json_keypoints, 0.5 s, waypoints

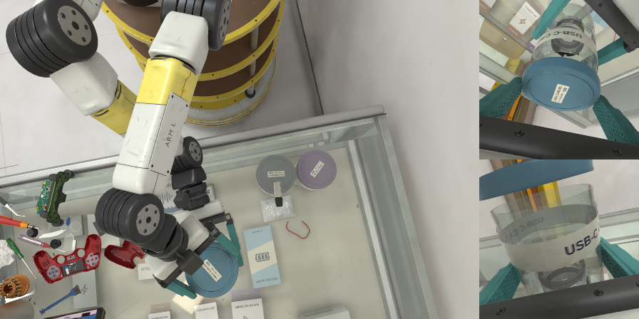R 849 -75 66, 98 11 -18, 11 -99 0, 101. L 843 -74 177, 46 31 -83, -55 84 0, 104. Camera 767 5 974, -16 2 -99, 19 98 -1
{"right": {"points": [731.9, -87.2, 87.3, 842.9, -14.5, 66.3, 855.7, -134.6, 66.1]}, "left": {"points": [787.7, -111.4, 276.3, 809.4, -22.6, 176.9, 877.5, -126.2, 176.6]}}

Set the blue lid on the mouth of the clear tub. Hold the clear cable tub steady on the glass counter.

{"right": {"points": [732.0, -87.2, 87.0, 844.2, -25.0, 66.0, 854.8, -124.4, 66.0]}, "left": {"points": [787.8, -111.6, 274.8, 816.2, -32.9, 175.3, 871.1, -116.5, 175.2]}}
